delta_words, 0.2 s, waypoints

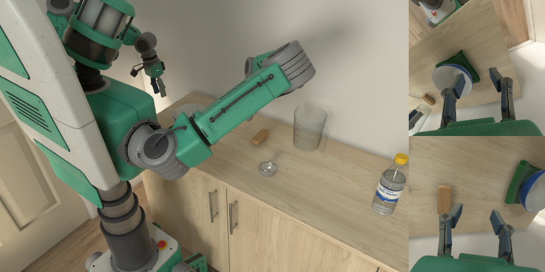R 101 708 1079, -21 96 17, -75 -27 60, 57. L -238 678 1234, 12 99 -8, -58 14 80, 50. Base. Camera 837, -4 60 80, 100 7 0

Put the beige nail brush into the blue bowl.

R right 44 down 19 near 12 tipnear 6 cw 1 tipright 7 open 3 L right 0 B500500500
